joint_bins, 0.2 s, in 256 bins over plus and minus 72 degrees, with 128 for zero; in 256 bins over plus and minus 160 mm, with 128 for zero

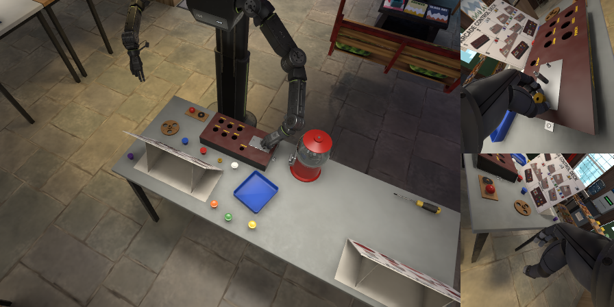R joints -13 63 -12 115 66 -45 -18, 397 -298 952, 0 0 -100, 76 65 0, 50, tips 13 8 104, 20 71 106, 5 71 105, -8 34 56, -18 33 50. L joints 19 58 -29 49 112 -60 -92, 438 505 875, 1 -1 -100, -65 76 -1, 19, tips 19 -25 104, 21 -55 105, 6 -57 105, -8 -34 51, -18 -33 46. Torso joints 880. Base. Camera 1253 719 2090, -47 -25 -84, -47 88 0

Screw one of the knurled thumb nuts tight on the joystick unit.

128 128 128 128 128 128 128 159 128 128 128 128 128 128 128 128 128 128 128 128 128 128 128 112 137 128 150 123 161 168 69 128 130 128 128 126 128 128 126 128 128 128 128 128 128 128 128 128 128 128
